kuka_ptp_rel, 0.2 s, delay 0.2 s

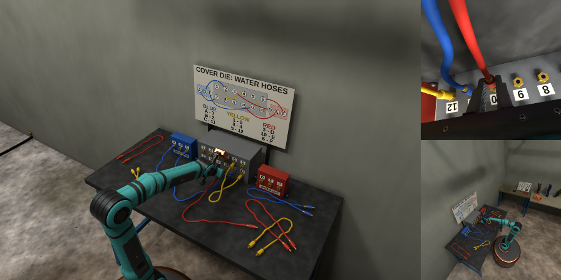R joints 25 -13 123 9 23 -12, 612 -246 63, 68 -25 -69, 35 94 0, 16. Base. Camera -718 -495 1220, 80 19 -57, 22 -97 0

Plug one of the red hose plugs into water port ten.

PTP_REL {A1 -0.10, A2 0.54, A3 -0.48, A4 -0.15, A5 -0.08, A6 0.21}
GRIP(0.4)
